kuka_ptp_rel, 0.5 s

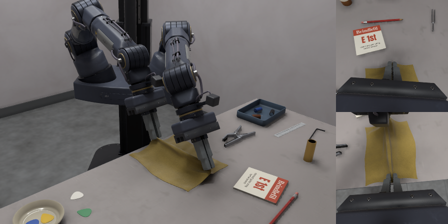R joints -30 71 2 45 -16 50 -8, 652 159 803, 32 30 -90, 69 -72 0, 7. L joints -6 73 -25 25 -20 56 45, 793 299 802, 44 35 -82, 62 -78 0, 2. Torso joints 372. Camera 1516 213 1278, -91 -2 -42, -4 100 3

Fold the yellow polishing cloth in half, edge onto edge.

R: PTP_REL {A1 -3.94, A2 -1.93, A3 -4.52, A4 -5.91, A5 -4.55, A6 6.45, A7 -0.16}
R: GRIP(5.0)
L: PTP_REL {A1 0.35, A2 -4.16, A3 4.13, A4 -2.37, A5 4.54, A6 -1.66, A7 2.23}
L: GRIP(0.0)
